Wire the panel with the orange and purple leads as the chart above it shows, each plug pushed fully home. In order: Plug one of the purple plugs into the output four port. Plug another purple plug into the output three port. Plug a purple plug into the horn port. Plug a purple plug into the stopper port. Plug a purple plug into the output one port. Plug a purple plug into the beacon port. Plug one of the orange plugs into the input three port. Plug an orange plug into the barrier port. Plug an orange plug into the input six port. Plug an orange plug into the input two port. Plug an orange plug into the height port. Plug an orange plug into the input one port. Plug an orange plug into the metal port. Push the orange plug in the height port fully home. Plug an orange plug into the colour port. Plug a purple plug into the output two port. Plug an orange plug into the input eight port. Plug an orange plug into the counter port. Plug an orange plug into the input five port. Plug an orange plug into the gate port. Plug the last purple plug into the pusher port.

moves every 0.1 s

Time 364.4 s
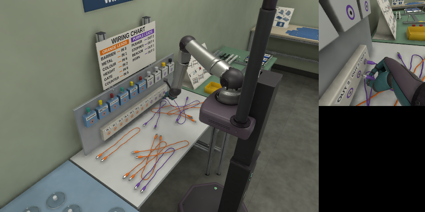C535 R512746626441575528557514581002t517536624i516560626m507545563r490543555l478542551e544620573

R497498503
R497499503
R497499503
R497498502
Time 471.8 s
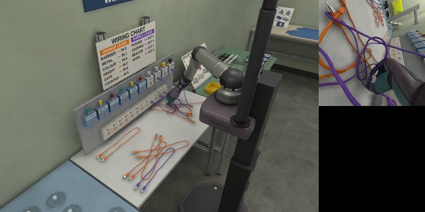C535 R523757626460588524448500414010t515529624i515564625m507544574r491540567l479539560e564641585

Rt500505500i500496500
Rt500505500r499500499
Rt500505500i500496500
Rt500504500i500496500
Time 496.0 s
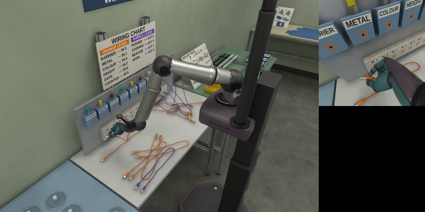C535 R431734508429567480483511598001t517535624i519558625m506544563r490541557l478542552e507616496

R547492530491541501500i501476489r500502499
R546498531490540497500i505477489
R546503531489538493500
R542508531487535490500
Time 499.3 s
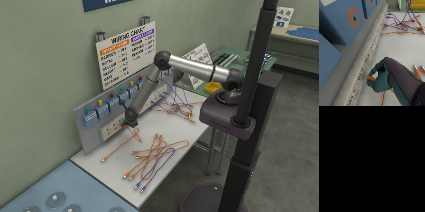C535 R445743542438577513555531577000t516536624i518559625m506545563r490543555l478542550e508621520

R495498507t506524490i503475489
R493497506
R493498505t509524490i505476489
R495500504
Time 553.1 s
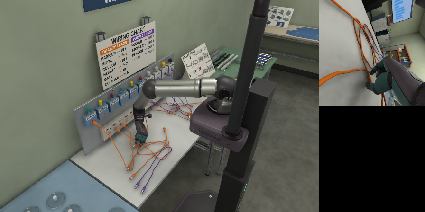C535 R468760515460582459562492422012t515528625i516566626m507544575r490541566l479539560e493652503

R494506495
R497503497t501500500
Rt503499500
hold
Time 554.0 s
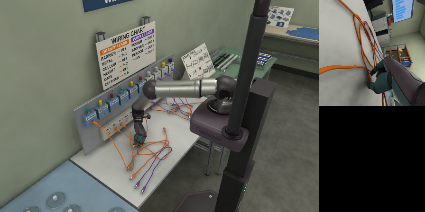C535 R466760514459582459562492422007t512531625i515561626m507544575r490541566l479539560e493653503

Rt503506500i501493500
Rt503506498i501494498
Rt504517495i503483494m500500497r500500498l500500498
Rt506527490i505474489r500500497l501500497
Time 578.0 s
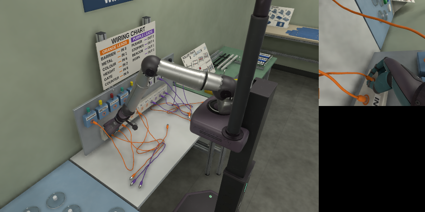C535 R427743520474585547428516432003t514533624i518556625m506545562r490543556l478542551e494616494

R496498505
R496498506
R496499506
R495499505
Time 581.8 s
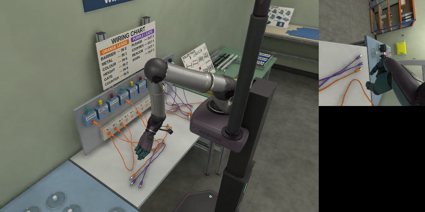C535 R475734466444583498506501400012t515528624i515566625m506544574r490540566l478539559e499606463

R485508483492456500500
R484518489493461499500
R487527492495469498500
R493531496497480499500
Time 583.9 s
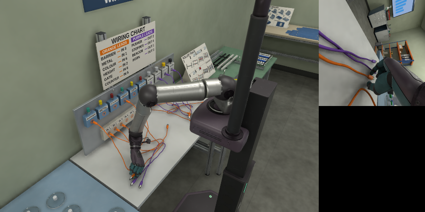C535 R466760457458582461559492420010t512530624i515566625m506544574r490540566l478539559e491639468

hold
Rt505497501
Rt504503501i500496500
Rt503503501
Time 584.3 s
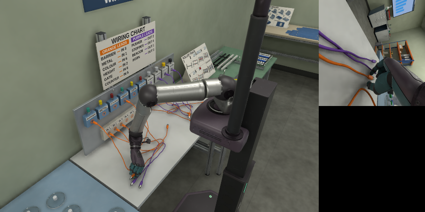C535 R466760457457582461559492419008t512531624i515564625m506544574r490540566l478539559e491639468

Rt503503501i500496500
Rt503505500i500495500
Rt503505500i500495500
Rt504506500i501497500
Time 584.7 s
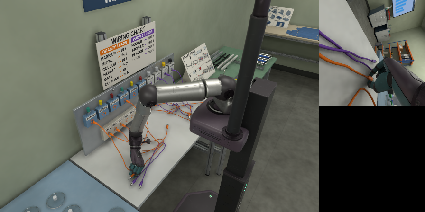C535 R465760457457582461559492420004t511533625i515560626m506544574r490540566l478539559e491639468

Rt504509497i501492497m500500499r500500499
Rt505518493i503483493m500500497r500500497l501501498
Rt506526489i504475488
Rt506524490i505476489m500500497r500500497l501501497
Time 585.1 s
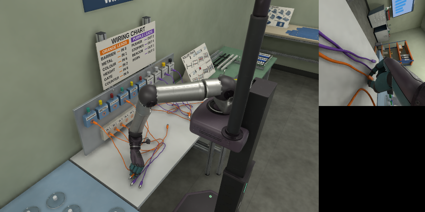C535 R465760456457581460559492420000t512536623i518559625m506544572r490540564l479540557e491639468

Rt505523491m500500497r500500497
Rm500500497r500500497l500500498
R502500500t506526489i505474488m500500497r500500497l500500498
R501491500t507529487i506471486m500500497r500500497l500500498
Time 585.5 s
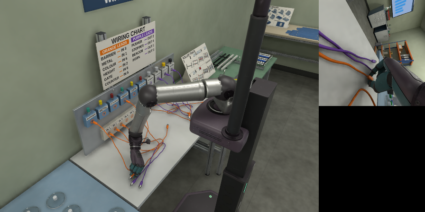C535 R466760457458582460559492420001t512536624i516559625m506544568r490540560l479540555e491639468

R501478500i506471485m500500497l500501498
R499461502500503500500t506527488i505473487m500500497r500501497l500501498e503468492
R498450505500507500500t505519493i504480492m500500497l500501498
R496446515500516500500t504513496i502486495m500500497l500501498
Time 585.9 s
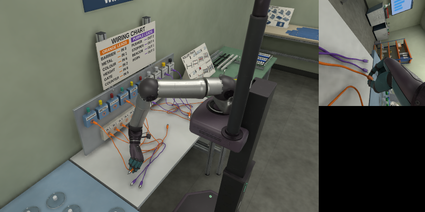C535 R465748458456582463555492417000t512536624i520559625m506544564r490541557l478541552e492630466

R494446526500526501500m500501498r499501499
R492449536500536501500
R489450541500541501500i501486495r499501499
R489452541500543500500
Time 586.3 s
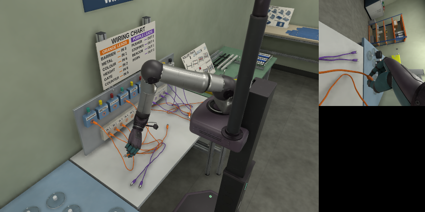C535 R461730470444581484517492402002t513535624i516559625m507545563r490542556l478542551e496611471

R489451541499544500500e520450508
R489451542499544501500t502516495i502485494r500501500
R488450544500544501500t502514496i502486495
R487452543501542501500t502517494i503483493
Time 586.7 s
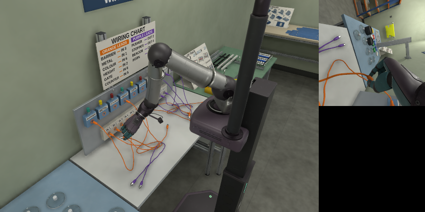C535 R456714486443581513466491406002t513535624i516559625m507545563r490542556l478542551e503594474

R487455540501540500500t503520492i504480492
R485463535500533500500t503523490i504477490
R481473530500526501500t504526489i504475488
R477484527500517501500t505528488i502471486e506495498
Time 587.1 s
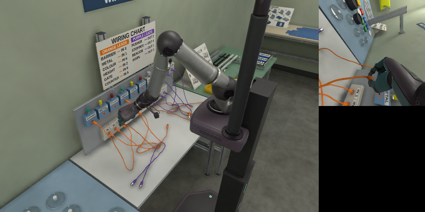C535 R450702499452581533433491426000t510537623i518559625m507545563r490543556l478542551e512582473

R474493526501510501500t508528487i503470484
R474498525t509526489i504472486
R474501525501502500500t508518493i502480491m500500499r500501499l500500499
R473502523t507512496i502487495
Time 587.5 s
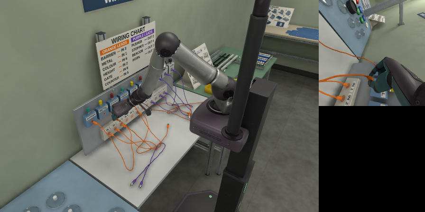C535 R441702507454581537429492430002t512535624i516558625m507545562r490543556l478542551e511584475

R473503522
R477503518t504514496
R483503515m500500501
R490502510
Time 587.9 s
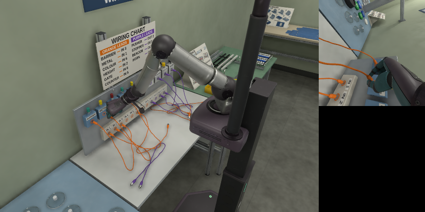C535 R432703513455581537429492430002t514535624i516559625m507545562r490543555l478542550e507588480

R494501507
R496499504
R498499502t501514495l501500501
R499499502
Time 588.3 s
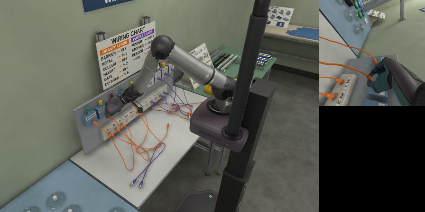C535 R431703515454581537429492430002t514535624i516559625m507545563r490543555l478542551e506589481

R500499502
hold
hold
R501499500
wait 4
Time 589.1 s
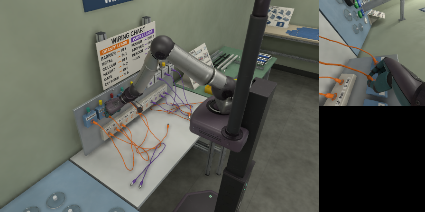C535 R430703515454581537429492430002t513535624i516559625m507545563r490543556l478542551e506589481

R501499502497499497500
R499499504495498494500e500500510
R498498505
R497498505
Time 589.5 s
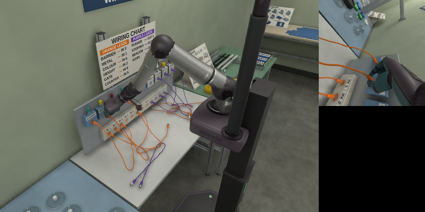C535 R429703516458584533430492429002t513535624i516559625m507545563r490543556l478542551e506589484

R497499504499500499500
R497499503
R498500502t500514496i502486495
R499500502
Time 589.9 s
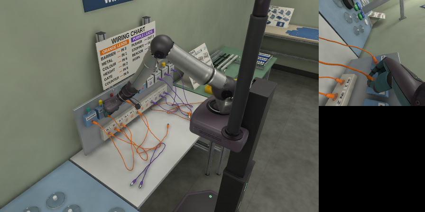C535 R428703517459585533429493430002t513535624i516559625m507545563r490543556l478542551e506590485

Rt501517494i503483493
Rt501521492i503480492
Rt502524490i504478490
Rt502526489i505475488
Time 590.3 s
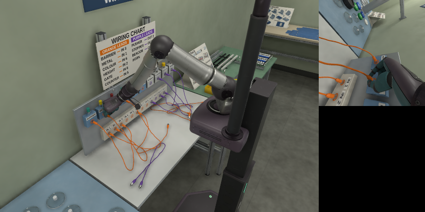C535 R428704517459585532429493430002t513535624i516558625m507545563r490543556l478542551e505590485

Rt503529487i506472486
Rt503530486i506471485
R499498502500500500500
R498497503499500499500
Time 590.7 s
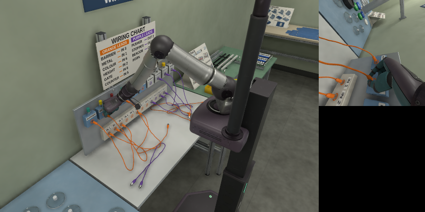C535 R428704517459585532429493430001t513536624i516558625m507545563r490543556l478542551e505590485

R496496505
R495495506
R495496507
R495498508500500500500
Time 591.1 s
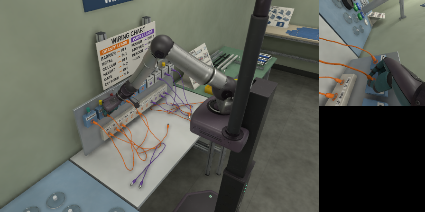C535 R427703517460586531429493429001t513536624i516558625m507545563r490543556l478542551e505590486

R494499508
R493499507
R493499506
R494497506
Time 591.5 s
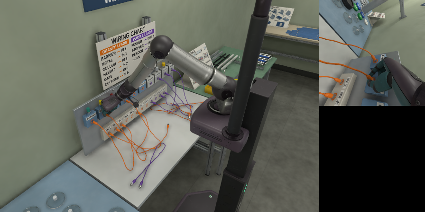C535 R426703518460586531430493429001t514535624i516558625m507545563r490543556l478542551e505591486

R494497507
R495499507
R495499507t504531486i505472486
hold
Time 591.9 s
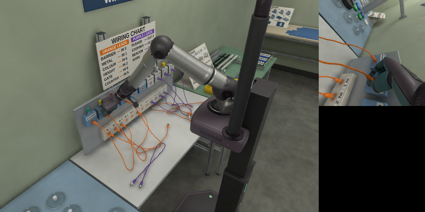C535 R426703518460586531430493429001t515535624i517558625m507545563r490543556l478542551e505591487

R496498506
R499498504
R500498503
hold
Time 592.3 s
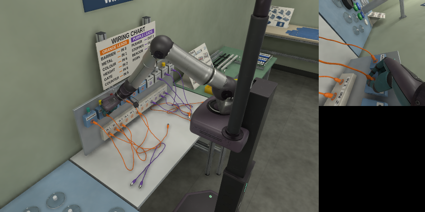C535 R426703518460586531430493429001t515535624i517558625m507545563r490543556l478542551e505591487

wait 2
Rt502516494i502485494
Rt501500500i500499500
Rt500498500i500502500
Rt500496500i500504500
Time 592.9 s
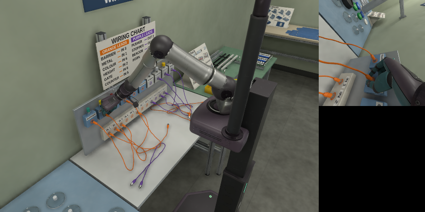C535 R426703519460586531430493429005t516533624i517561625m507545563r490543556l478542551e505591487

Rt499496500i500504500
hold
hold
Rt500498500i499500500m500499502r500499502l500499501
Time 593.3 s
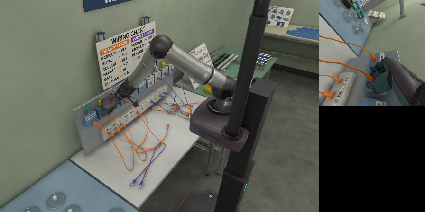C535 R426703519460586532429493430010t515530624i517564625m507545563r490543556l478542551e505591487

Ri499500500m500499506r500498504l500498504
R502498499i499501500r500496505l501497504
R505493497i499501500m500498505r500498506l501499505
R510486494m500500505r500500504
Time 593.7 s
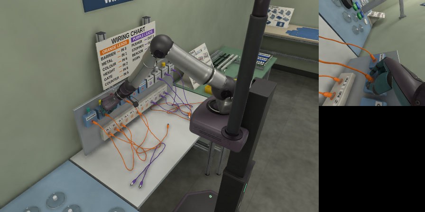C535 R426702518460586532429493430011t515528624i515565625m507543569r490540562l479539556e505590486

R518479494m500500505r500501503l500500503
R526475498501499501500r500500502
R535476511503497502500r500500502l500500502
R543483527505495502500r500500502
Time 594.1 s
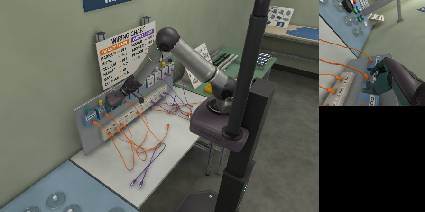C535 R435694519458585533431493428011t515528624i515565625m507543573r490540565l478539559e511582485

R546489541507493503500
R546493547507492503500e507495521
R544494550507492504500e504499523
R543495550507492504500
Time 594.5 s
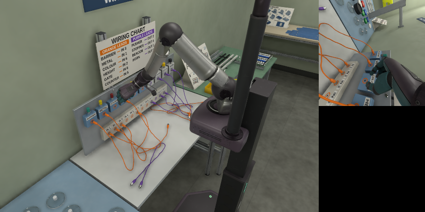C535 R449691535451580535438497422011t515528624i515565625m507543574r490541566l478540559e515579492

R538499547507493504500
R530506540505495503500
R518513530503496502500
R505519519
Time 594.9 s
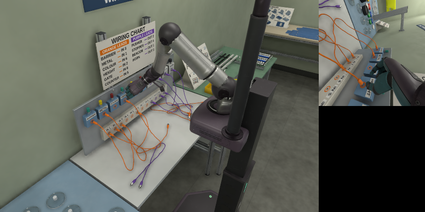C535 R458694548446576537443499418011t515528624i515565625m507543574r490541566l478540559e514582501

R499518510501499500500
R497511504
hold
hold
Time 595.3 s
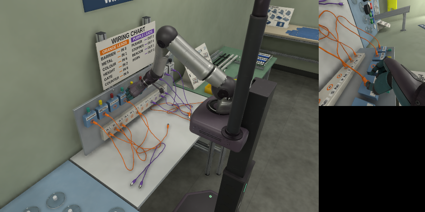C535 R457698550446576537443500418011t515528624i515565625m507543574r490541566l478540559e511586504

R502499500
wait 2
R498507503500500501500
R495514506
R492519508501501502500
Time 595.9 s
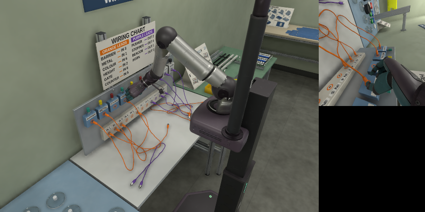C535 R456700551446576537443500418011t515528624i515565625m507543574r490541566l478540559e510588505

R493518507
R496512504
hold
R501501501
